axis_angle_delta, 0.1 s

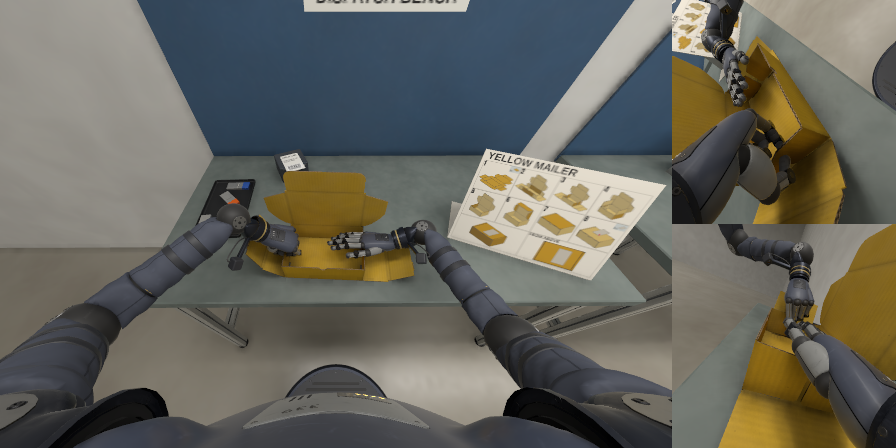R 466 -63 18, -25 51 -82, 19 86 47, 29, tips 55 104 74, 26 143 97, 4 153 102, -18 145 97, -41 124 84. L 486 150 40, 21 6 -98, 2 100 7, 0, tips 18 -36 105, 20 -50 106, 6 -45 63, -10 -43 56, -22 -42 51. Base. Head 0 52. Camera 123 1 646, 62 0 -78, 0 -100 0

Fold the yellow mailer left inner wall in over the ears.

right position: 0.6 0.1 -1.2; rotation: 0.39 -0.91 -0.13 3.8; gripper: 2.9; thumb: 0.0 0.0 0.0; index: 0.0 0.0 0.0; middle: 0.0 0.0 0.0; ring: 0.0 0.0 0.0; little: 0.0 0.0 0.1
left position: 0.2 0.0 -0.2; rotation: 0.90 -0.22 0.39 0.2; thumb: 0.2 -1.5 -1.0; index: 0.3 1.3 -0.9; middle: 0.0 0.0 0.0; ring: 0.0 -0.1 0.0; little: 0.1 0.1 0.1
base: 0.0 0.0 0.0
